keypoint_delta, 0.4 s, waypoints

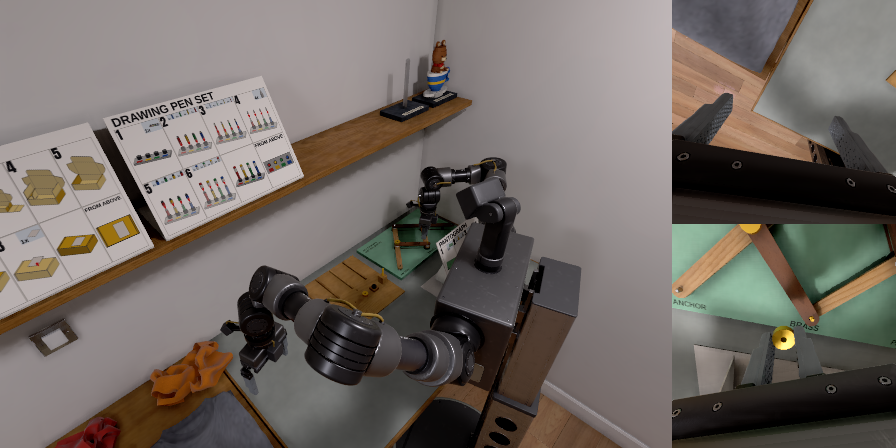R 356 1076 1354, 0 100 0, 37 0 93, 23. L -197 840 545, 0 100 0, 49 0 87, 110. Base. Camera 1201, -2 59 80, 100 4 0

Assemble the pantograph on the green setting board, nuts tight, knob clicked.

R524510530510500522493500480 L500500500 B500500500
